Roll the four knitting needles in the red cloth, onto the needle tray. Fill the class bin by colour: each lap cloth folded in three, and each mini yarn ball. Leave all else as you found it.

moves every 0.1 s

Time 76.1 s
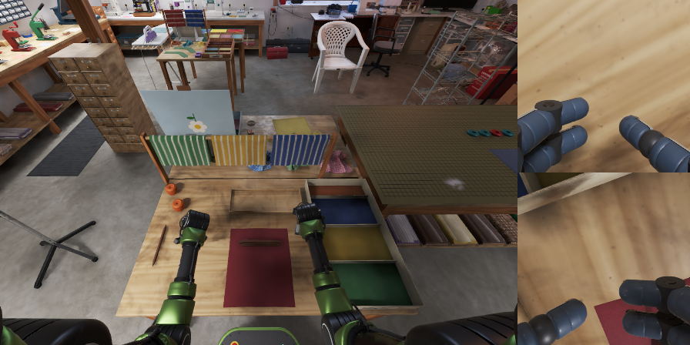C548 R545718361500600500477500403022t500480630i512519631m488519631e552660258 L427720348501600501417501555023t500520646i512480647m488481647e443661251 E500548

L443501498500478501500
L443501497500479501500
L443500497500479501500
L443500497500478501500
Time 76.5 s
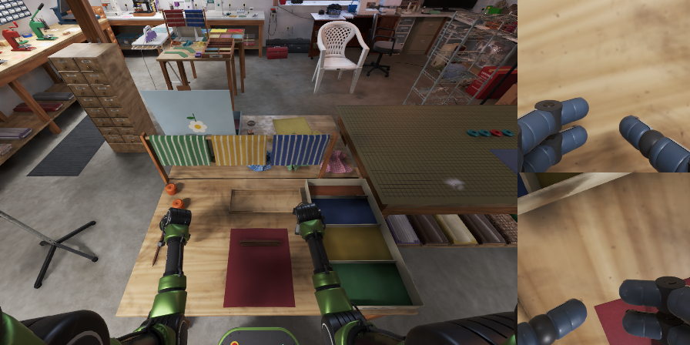C548 R545718361500600500477500403022t500480630i512519631m488519631e552660258 L408721348501600501405500533023t500520646i512480647m488481647e441660256 E500548

L443500498500478501500
L445505498500479501500
L448511498500480500500
L456516498500483500500
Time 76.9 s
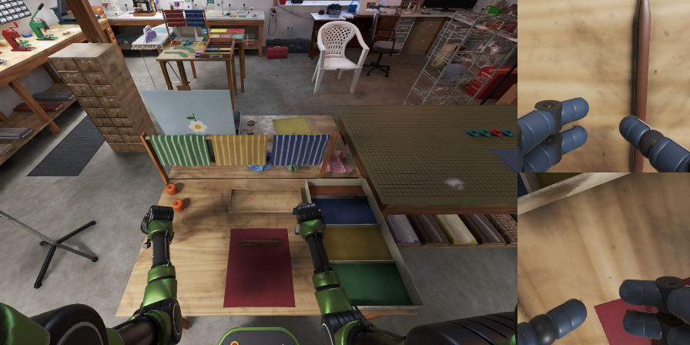C548 R545718361500600500477500403022t500480630i512519631m488519631e552660258 L389724347501600501400501509023t500520646i512480647m488481647e436659263 E500548

L467517498500487501500
L480512498500492501500
L491506499
hold
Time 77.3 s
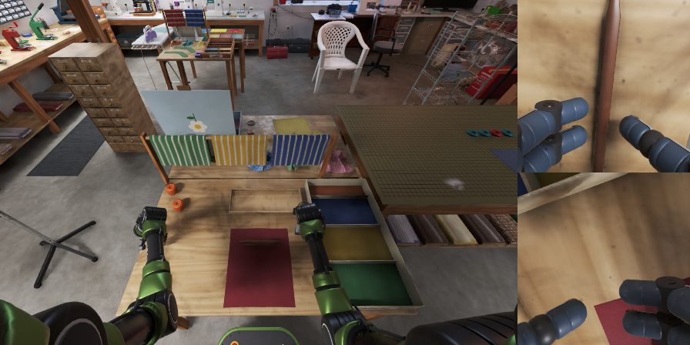C548 R545718361500600500477500403022t500480630i512519631m488519631e552660258 L383728347500600501400500499023t500520646i512480647m488481647e433657267 E500548

hold
L501499499
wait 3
L501499499
hold
hold
L501504500
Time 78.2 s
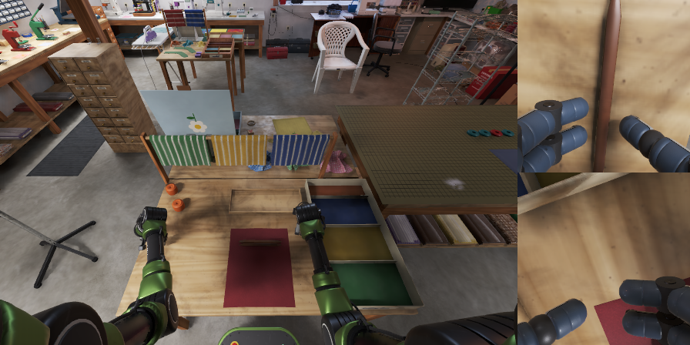C548 R545718361500600500477500403022t500480630i512519631m488519631e552660258 L383728347500600501400500499023t500520646i512480647m488481647e433657268 E500548

L501509500
L501512500
L500512500
L500509500
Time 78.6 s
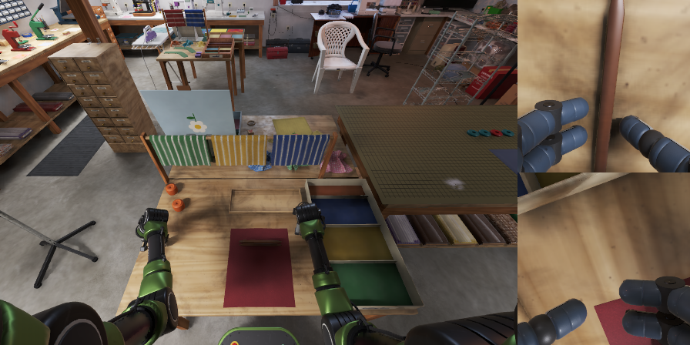C548 R545718361500600500477500403022t500480630i512519631m488519631e552660258 L383731347500600501400500499023t500520646i512480647m488481647e432657269 E500548

L500504499500499500500
L501501499
hold
hold
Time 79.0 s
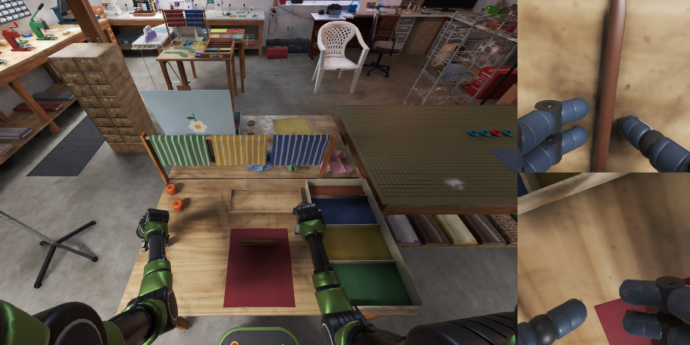C548 R545718361500600500477500403022t500480630i512519631m488519631e552660258 L383733347500600501400500498023t500520646i512480647m488481647e432657269 E500548

hold
Lt500495500i500506500m500506500
hold
Lt500495500i500506500m500506500
Lt500495500i500506500m500506500
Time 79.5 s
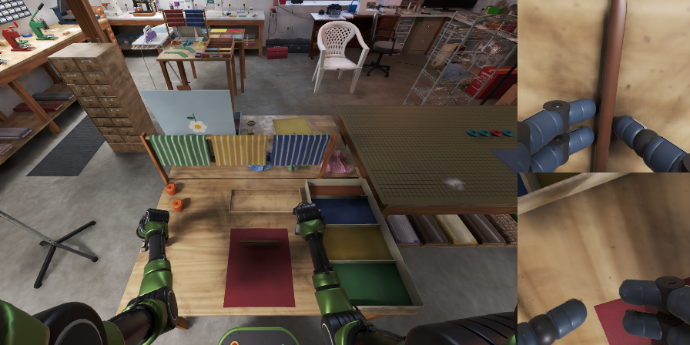C548 R545718361500600500477500403022t500480630i512519631m488519631e552660258 L383733347500600501400500498012t500516646i512486647m488487647e432657269 E500548

Lt500495500i500506500m500506500
Lt500495500i500506500m500506500
Lt500498499i500502499m500502499
Lt500495498i500504498m500504498
Lt500491496i500506497m500506497
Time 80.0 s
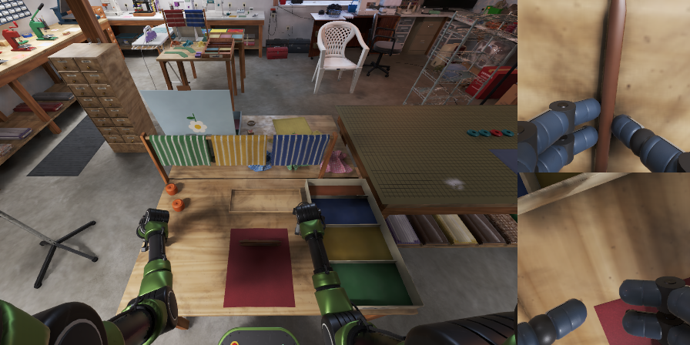C548 R545718361500600500477500403022t500480630i512519631m488519631e552660258 L383733347500600501400500498008t500514646i512489647m488489647e432657269 E500548

hold
Li500507497m500507497
hold
hold
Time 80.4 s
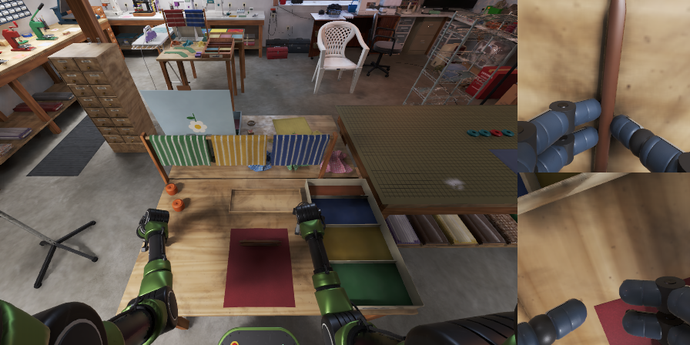C548 R545718361500600500477500403022t500480630i512519631m488519631e552660258 L383733347500600501400500498007t500513646i512489647m488490647e432657269 E500548

L500497499
L500494499
L500490499
L500486499
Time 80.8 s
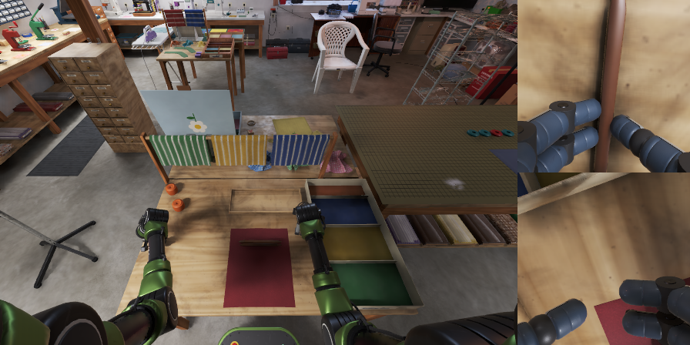C548 R545718361500600500477500403022t500480630i512519631m488519631e552660258 L383731347500600501400500498007t500513646i512490647m488490647e432657269 E500548

L500484499
L500484500
L501486499
L501489500
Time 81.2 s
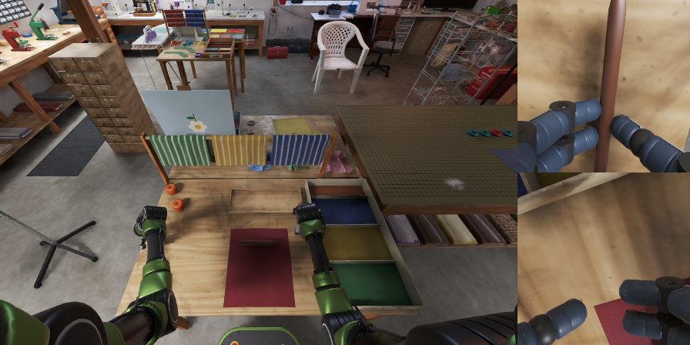C548 R545718361500600500477500403022t500480630i512519631m488519631e552660258 L383726347500600501400500498007t500513646i512490647m488490647e433657268 E500548

hold
L500496499
L500498499
hold
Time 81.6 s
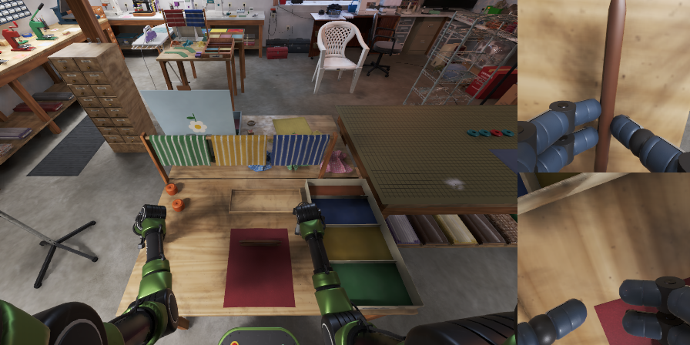C548 R545718361500600500477500403022t500480630i512519631m488519631e552660258 L383725347500600501400500498007t500513646i512490647m488490647e433657268 E500548

hold
L506496499500503500500
L514492499500507501500
L525489499500511501500
L534488498500515500500
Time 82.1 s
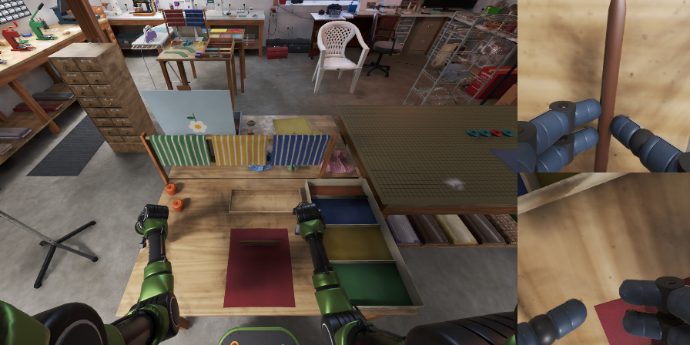C548 R545718361500600500477500403022t500480630i512519631m488519631e552660258 L387723347499600500400499505007t500513646i512490647m488490647e435658265 E500548

L541490498500517500500
L544494498500518500500
L546497498500518500500
L547498499500518500500
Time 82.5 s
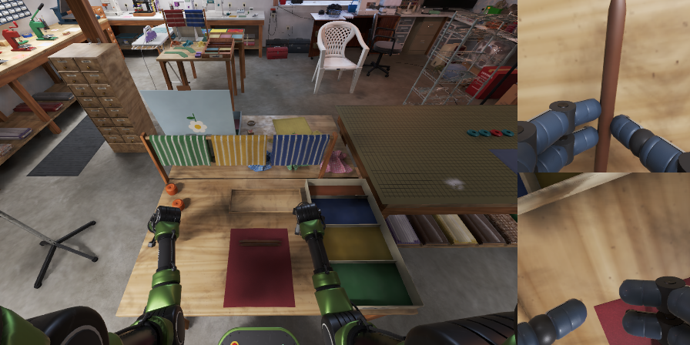C548 R545718361500600500477500403022t500480630i512519631m488519631e552660258 L400721347499600500403499525007t500513646i512490647m488490647e439660259 E500548

L548499499500518499500
L548498499500518499500
L548499499500518499500
L547498498500518500500
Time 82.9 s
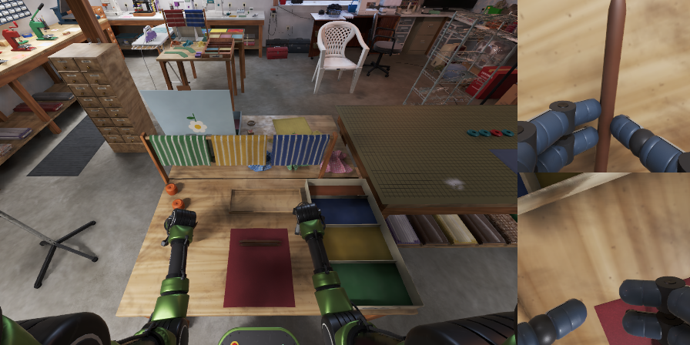C548 R545718361500600500477500403022t500480630i512519631m488519631e552660258 L417720347499600500410499545007t500513646i512490647m488490647e442661253 E500548

L547498498500518500500
L547499499500518499500
L547499499500518499500
L547499499500518499500
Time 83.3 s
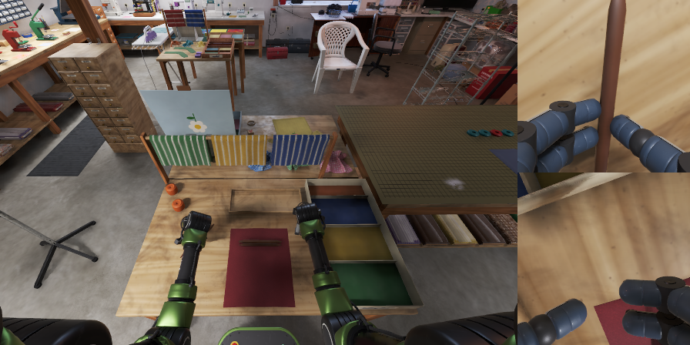C548 R545718361500600500477500403022t500480630i512519631m488519631e552660258 L433720347499600500422499562007t500513646i512490647m488490647e444661250 E500548

L547498498500518499500
L548498498500518499500
L547499498500518499500
L547499499500518499500
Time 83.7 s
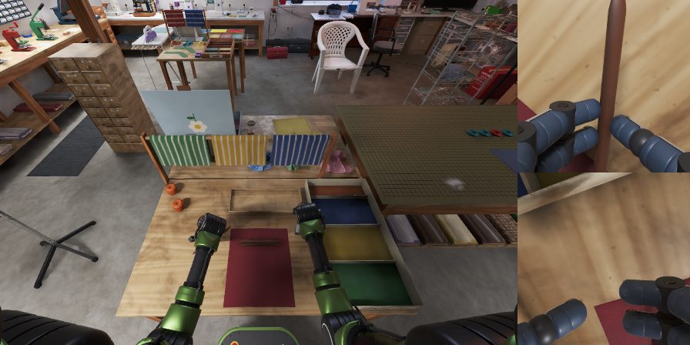C548 R545718361500600500477500403022t500480630i512519631m488519631e552660258 L449720347500600500437500577007t500513646i512490647m488490647e444661248 E500548

L546499499500518499500
L547498499500518500500
L547499498500518500500
L547499498500518499500
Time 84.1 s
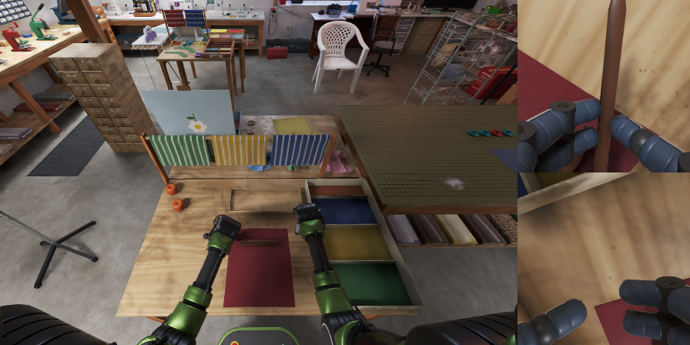C548 R545718361500600500477500403022t500480630i512519631m488519631e552660258 L464720347499600500454500589007t500513646i512490647m488490647e446661249 E500548

L547499498500518499500
L547499499501519499500
L547499499500519499500
L547500499500518499500
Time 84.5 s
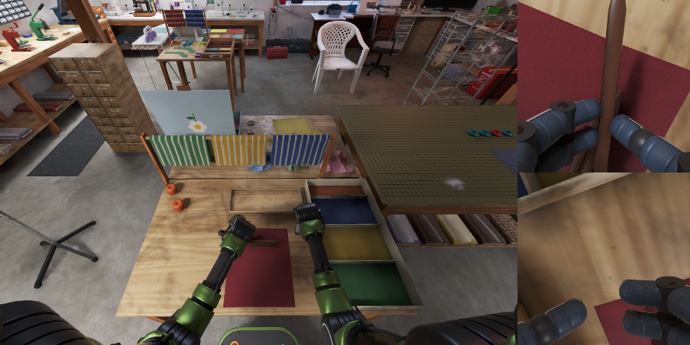C548 R545718361500600500477500403022t500480630i512519631m488519631e552660258 L480720347500600500475500597007t500513646i512490647m488490647e448661251 E500548

L546503499500517499500
L544507499500516499500
L537511499500514499500
L529512499500511500500
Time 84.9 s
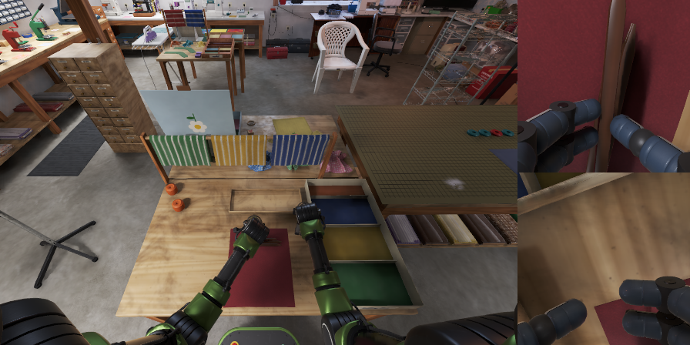C548 R545718361500600500477500403022t500480630i512519631m488519631e552660258 L495722347500600500494500600007t500513646i512490647m488490647e451660255 E500548

L517510498
hold
L502501499501501499500
hold
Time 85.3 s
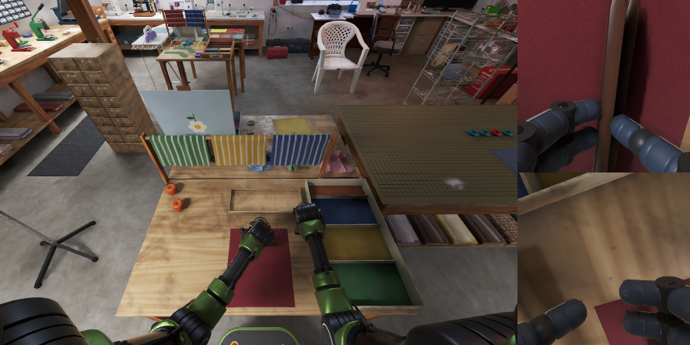C548 R545718361500600500477500403022t500480630i512519631m488519631e552660258 L500724347500600500499500600007t500513646i512490647m488490647e453660257 E500548

hold
hold
L500502499
L501505499
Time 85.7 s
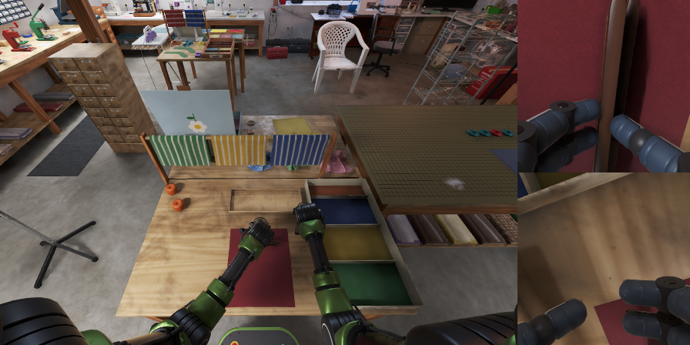C548 R545718361500600500477500403022t500480630i512519631m488519631e552660258 L500725347500600500499500600007t500513646i512490647m488490647e453660256 E500548

L502507499
L502507499
L501505498
hold
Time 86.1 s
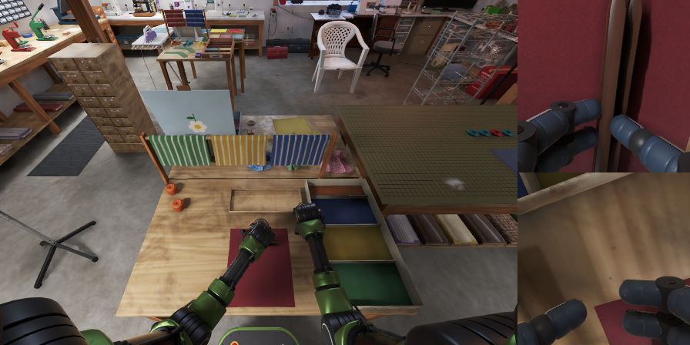C548 R545718361500600500477500403022t500480630i512519631m488519631e552660258 L500727347501600501499499600007t500513645i512490647m488490647e453660257 E500548

hold
hold
hold
Lm500502500
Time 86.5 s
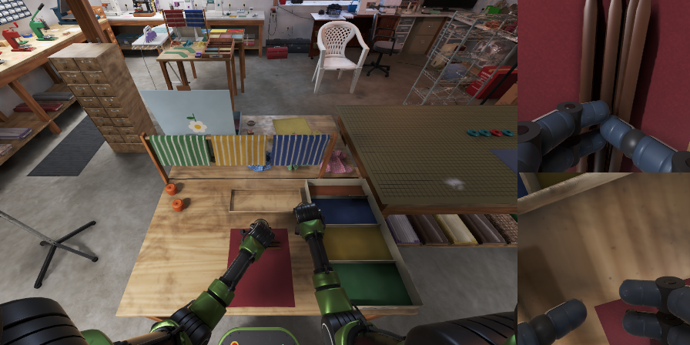C548 R545718361500600500477500403022t500480630i512519631m488519631e552660258 L500727346501600501499499600000t500506643i512495644m488495645e453660257 E500548

L499499500t500500502i500500502m500501502
hold
Lt500500502i500501502
Lt500501500i500500501
Lt500496498i500503498m500504498
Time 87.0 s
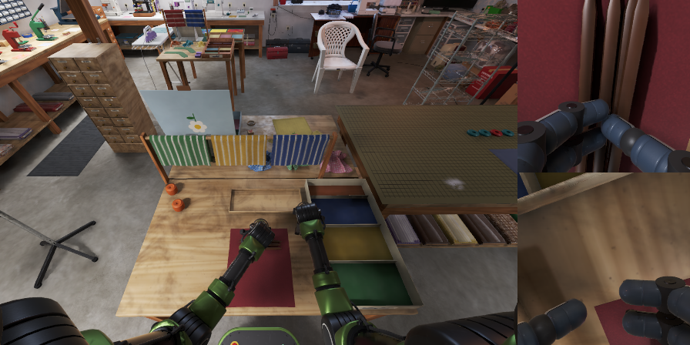C548 R545718361500600500477500403022t500480630i512519631m488519631e552660258 L500727347501600501499499600000t500507645i512495647m488496646e453660257 E500548

Lt500493497i500506497m500506497
hold
Lm500505498
Lt500500499i500499499m500500499
Lt500509501i500491501m500491501
Lt500514501i500485501m500485501
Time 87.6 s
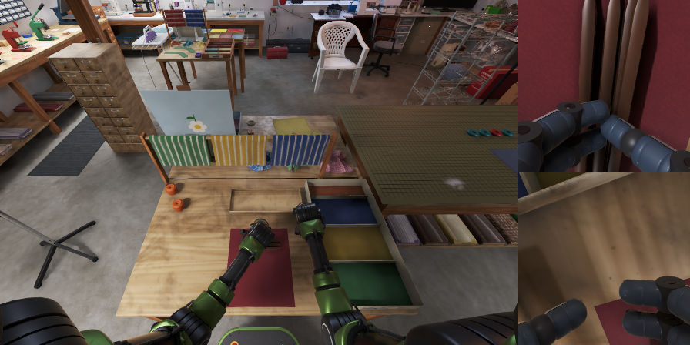C548 R545718361500600500477500403022t500480630i512519631m488519631e552660258 L500727347501600501499499600000t500509644i512493646m488493646e453660257 E500548

Lt500514501i500486501m500486501
hold
L499500499
Lm500498500
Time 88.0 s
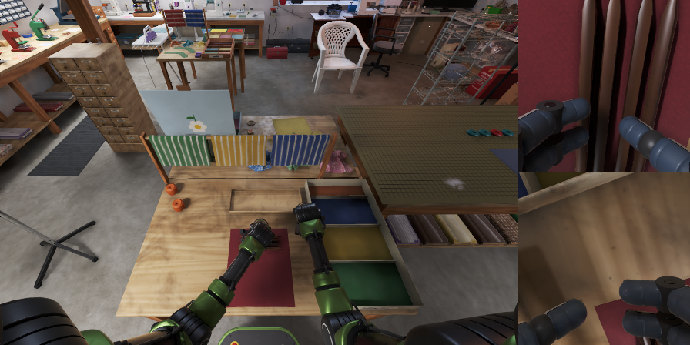C548 R545718361500600500477500403022t500480630i512519631m488519631e552660258 L500727347501600501499499600022t500520645i512481646m488482647e453660257 E500548

hold
hold
hold
L500498497t500505500i500494500m500494500
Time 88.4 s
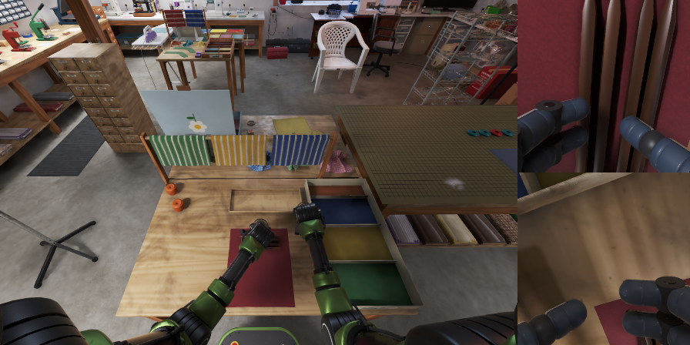C548 R545718361500600500477500403022t500480630i512519631m488519631e552660258 L500727347501600501499499600023t500521645i512481646m488481647e453660257 E500548

L500497496t500514500i500486500m500486500
Lt500521500i500478500m500478500
L499498498t500526500i500474500m500474500
Lt500527500i500472500m500472500
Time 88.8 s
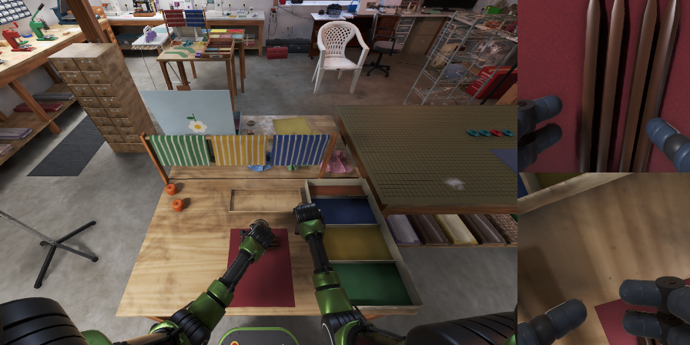C548 R545718361500600500477500403022t500480630i512519631m488519631e552660258 L500727346501600501499499600070t500544645i512457647m488457647e453660256 E500548

Lt500524500i500476500m500475500
L500499499m500484499
hold
hold
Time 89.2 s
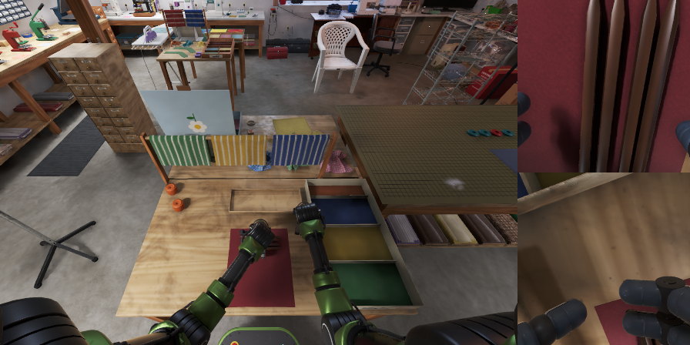C548 R545718361500600500477500403022t500480630i512519631m488519631e552660258 L500726346501600501499499600109t500564645i512438647m488437647e453660256 E500548

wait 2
L500501499
L500503499
L499506499
L499508499
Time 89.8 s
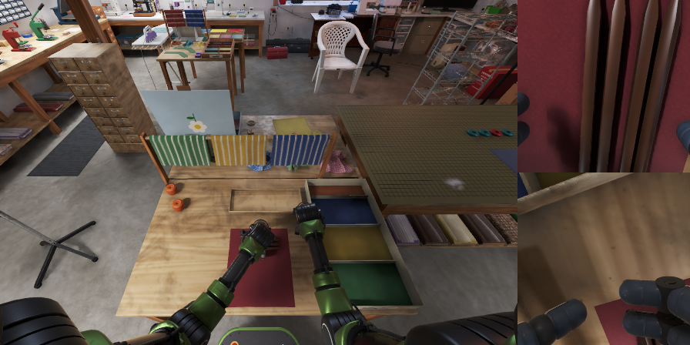C548 R545718361500600500477500403022t500480630i512519631m488519631e552660258 L500727346501600500499500600109t500564645i512438647m488437646e453660256 E500548

L499509499
L500509499
L500508499
L500507499
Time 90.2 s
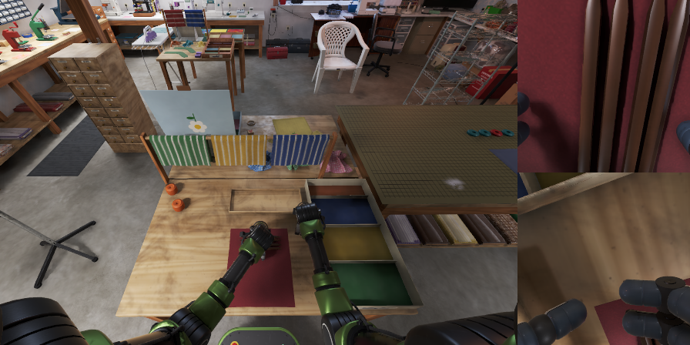C548 R545718361500600500477500403022t500480630i512519631m488519631e552660258 L500731346500600500499500600109t500564645i512438647m488437646e453660257 E500548

hold
hold
hold
hold
Lt500492500i500507500m500509500
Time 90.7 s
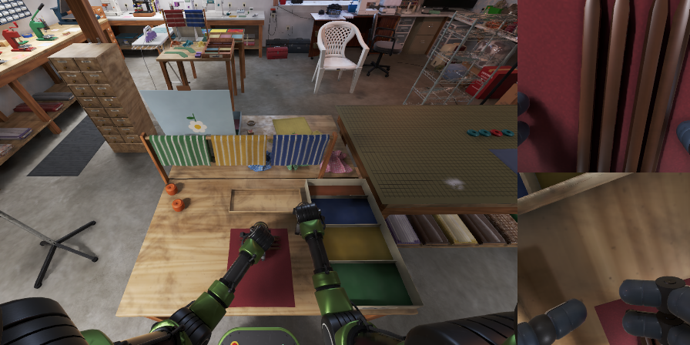C548 R545718361500600500477500403022t500480630i512519631m488519631e552660258 L500732346501600501499499600109t500564645i512438647m488437646e453660257 E500548

Lt500488500i500511500m500512500
Lt500488500i500511500m500512500
Lt500489500i500511500m500511500
Lt500495500i500504500m500505500
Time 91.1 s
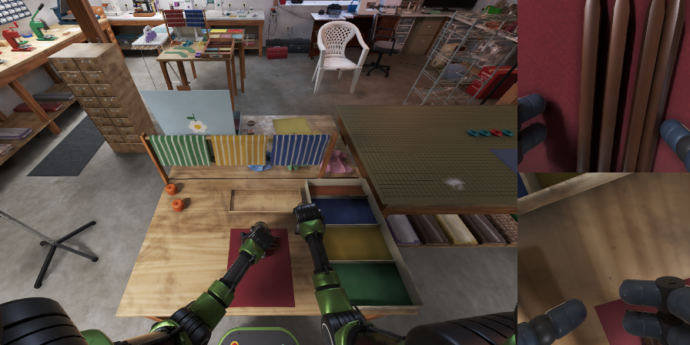C548 R545718361500600500477500403022t500480630i512519631m488519631e552660258 L500732346501600501499499600081t500550646i512451647m488452646e453660257 E500548

Lt500496500i500504500m500504500
Lt500498500i500501500
Lt500496500i500502500m500503500
Lt500496500i500502500m500503500
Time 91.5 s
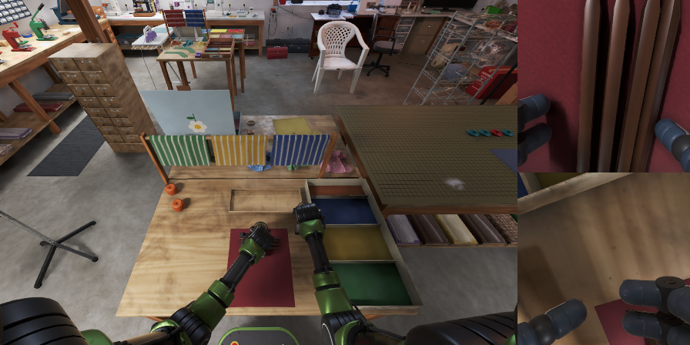C548 R545718361500600500477500403022t500480630i512519631m488519631e552660258 L500732346501600501499499600076t500546645i512453647m488454646e453660257 E500548

Li500503500m500503500
Lt500501500i500501500m500499500
Lm500499500
hold
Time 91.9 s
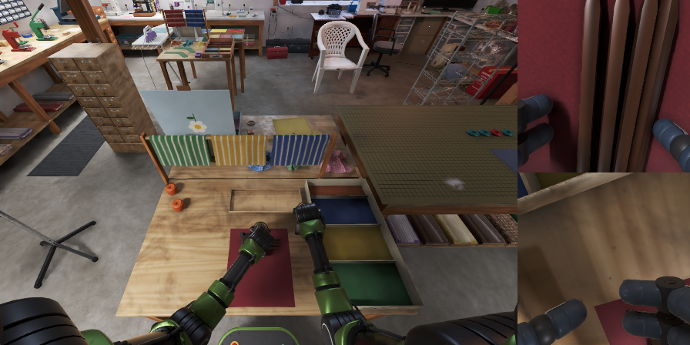C548 R545718361500600500477500403022t500480630i512519631m488519631e552660258 L500732346501600501499499600074t500546646i512454647m488455646e453660257 E500548

hold
hold
hold
hold
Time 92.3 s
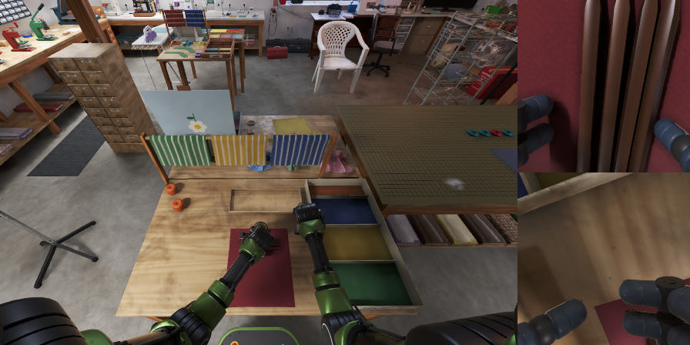C548 R545718361500600500477500403022t500480630i512519631m488519631e552660258 L500732346501600501499499600075t500546645i512454647m488455646e453660257 E500548

Lt500492500i500508500m500509500
Lt500488500i500511500m500512500
Lt500488500i500512500m500512500
Lt500497500i500502500m500501500
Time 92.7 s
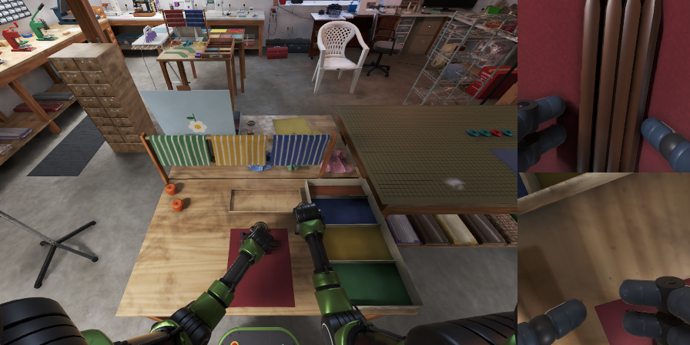C548 R545718361500600500477500403022t500480630i512519631m488519631e552660258 L500732346501600501499499600054t500536646i512465647m488466646e453660257 E500548

Lt500496500i500503500m500503500
Lt500496499i500503499m500503499
hold
Li500503500m500503500
Lt500498500i500502500m500503500
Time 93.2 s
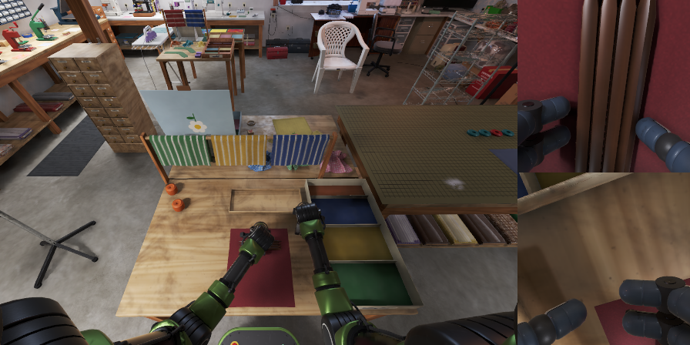C548 R545718361500600500477500403022t500480630i512519631m488519631e552660258 L500732346501600501499499600047t500532645i512468646m488469646e453660257 E500548

Lt500498500i500502500
Lt500498500i500502500m500502500
Lt500498500i500502500m500502500
Lt500498500i500502500
Lt500500501i500501501m500499501
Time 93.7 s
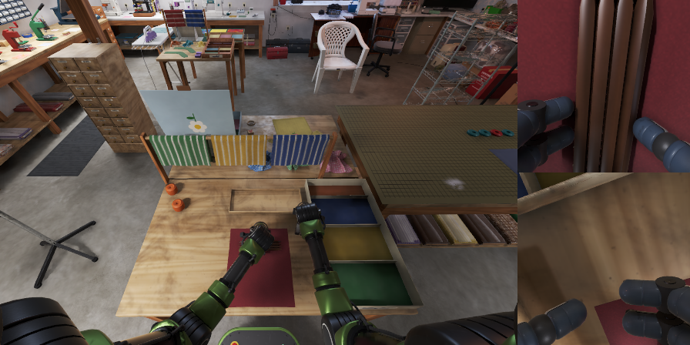C548 R545718361500600500477500403022t500480630i512519631m488519631e552660258 L500732346501600501499499600043t500530645i512470646m488471646e453660257 E500548

Lt500501501
hold
Li500500499
Li500500499
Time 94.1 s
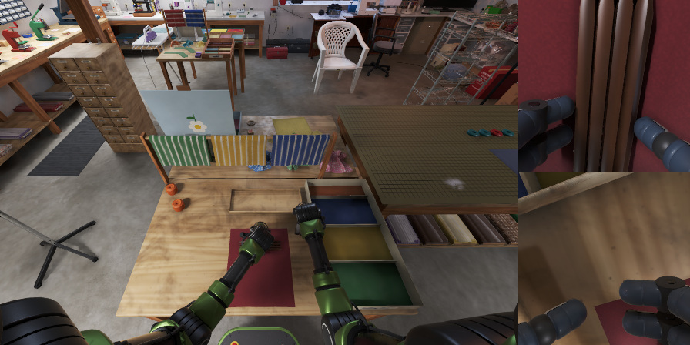C548 R545718361500600500477500403022t500480630i512519631m488519631e552660258 L500732346501600501499499600044t500531646i512470647m488470647e453660257 E500548

Lt500504500i500496500m500497500
Lt500509500i500493500m500493500
L500498499t500508500i500493500
L500497500t500504500
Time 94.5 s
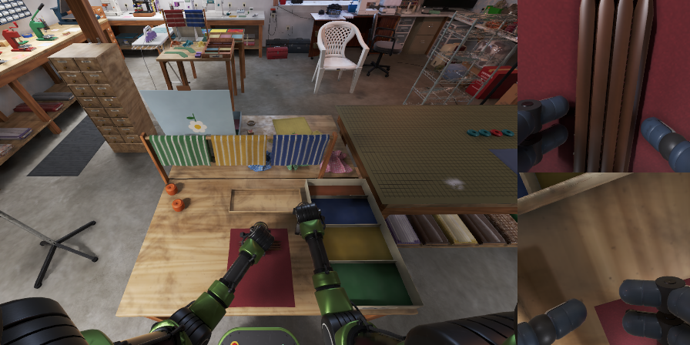C548 R545718361500600500477500403022t500480630i512519631m488519631e552660258 L500732346500600501499499600056t500538646i512465647m488465647e453660257 E500548

L500496500
L499495500t500499500
L499494500
L498490500
